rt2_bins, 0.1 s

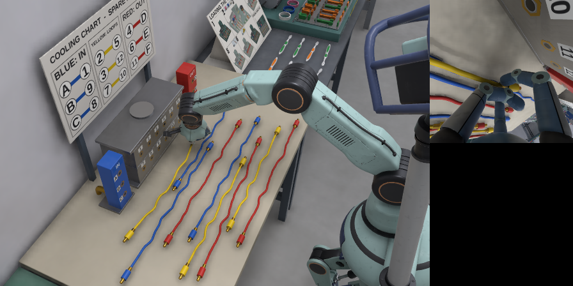R 625 -65 891, 17 -33 -93, 20 -91 36, 16, tips 0 28 102, 10 1 129, -10 1 129. Base. Camera 89 896 2014, 30 -63 -72, -91 -42 -1

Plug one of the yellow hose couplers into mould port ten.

0 121 125 144 123 132 124 231 128 128 128 128 128 128 128 128 128 128 128 128
